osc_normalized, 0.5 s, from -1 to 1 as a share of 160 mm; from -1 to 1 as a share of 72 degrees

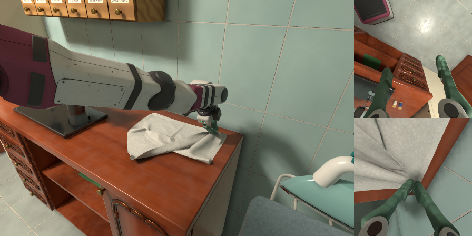R 370 -713 47, 20 -40 -89, 67 -60 43, 0. L 533 382 209, 0 0 -100, 0 100 0, 100. Camera -233 -418 465, 85 -20 -49, -23 -97 1

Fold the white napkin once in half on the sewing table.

[0.000, -0.001, -0.013, -0.005, -0.001, 0.000, 0.97, -0.001, 0.001, 0.000, 0.000, 0.000, 0.000, -1.00]
